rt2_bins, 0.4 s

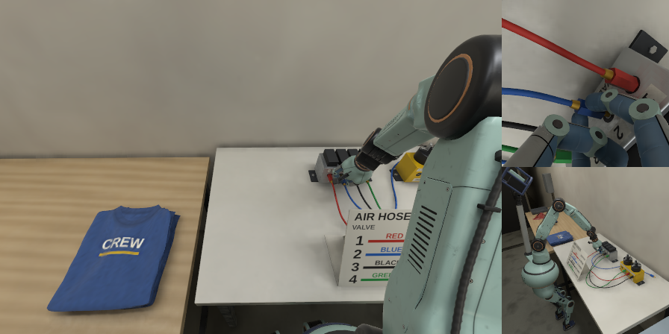R 448 -248 59, 29 -7 -95, 93 -21 30, 19, tips 0 28 100, 12 2 142, -11 0 142. Base. Camera 49 193 670, 66 -15 -74, -22 -98 0

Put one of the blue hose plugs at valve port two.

0 132 127 129 128 128 128 249 128 128 128 128 128 128 128 128 128 128 128 128
